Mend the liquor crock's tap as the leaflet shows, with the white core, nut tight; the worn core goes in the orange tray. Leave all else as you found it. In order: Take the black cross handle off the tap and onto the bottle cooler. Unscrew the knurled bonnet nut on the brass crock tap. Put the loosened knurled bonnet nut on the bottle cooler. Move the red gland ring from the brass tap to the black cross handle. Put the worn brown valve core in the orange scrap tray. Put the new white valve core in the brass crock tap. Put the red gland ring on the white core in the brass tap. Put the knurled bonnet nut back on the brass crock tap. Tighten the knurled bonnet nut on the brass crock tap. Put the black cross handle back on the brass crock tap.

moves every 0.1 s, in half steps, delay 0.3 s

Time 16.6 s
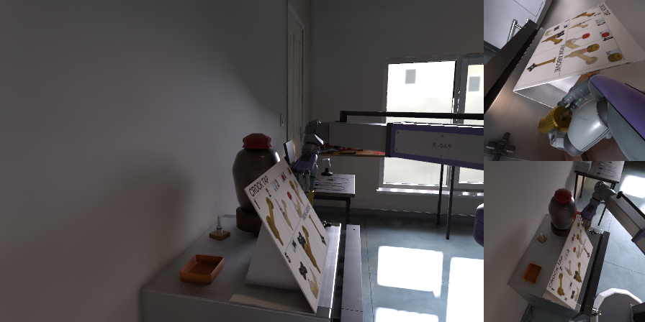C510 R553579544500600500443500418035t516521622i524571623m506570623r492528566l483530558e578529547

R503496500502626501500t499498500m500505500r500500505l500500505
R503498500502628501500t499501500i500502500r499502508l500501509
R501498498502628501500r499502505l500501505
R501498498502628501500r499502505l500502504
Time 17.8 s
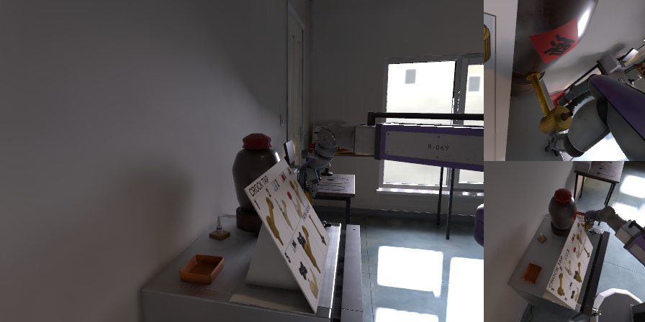C510 R553579545499600499482501598042t515519622i524575623m506575623r491531578l482532570e579529500

R500500500500476500500m500495500
R500500500500432500500t501507498i499497499m500498499
R501500498500394500500t501517496i499494499m500495498r500499496l501500498
R501498498500376500500t502523494i498491498m500492497l501499496
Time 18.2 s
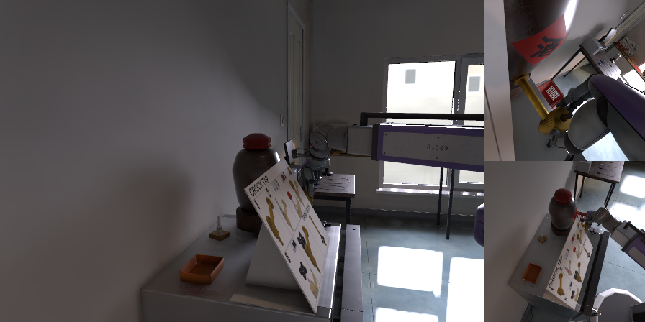C510 R553579545500600500487500599033t515520622i524568623m506568623r491531578l482532570e578529499

R500498500500374503500t501522494i498489498m500490497r500499496l502499496
R497498500500372503500t500520494m500490496r500499496l502499496
R497498500500372503500r500499496l501500496
R497498500499372502500r500499496l501499496
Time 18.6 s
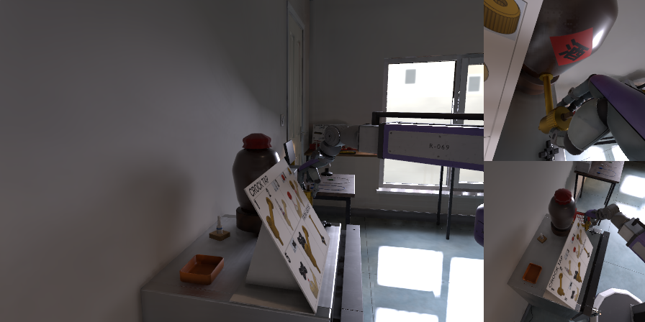C510 R553579545501600500424501565030t516523622i524568623m506568623r491531575l483531566e590529509

R500498500499372502500r500499496l501499496
R500498500497372500500r500499496l501500496
R500498500497370500500
R500498500497370500500r500499496
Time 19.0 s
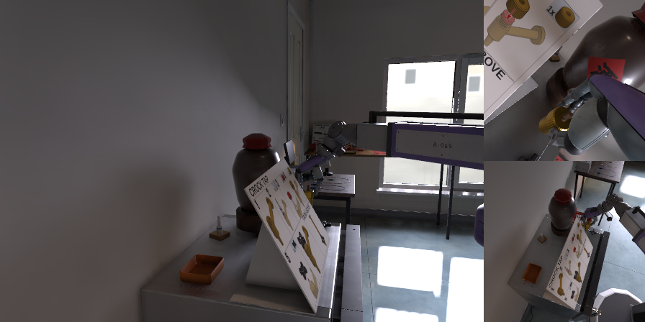C510 R553579544501600501401501488030t516523622i524568623m506567623r492529571l484530561e592529529

R500498500497396500500t500510498i499494499m500495499r500500499
R500498500498442499500t500499500i500499500m500499500r500500501l500500501
R500498500i500501500m500501500
R500498500t499499500
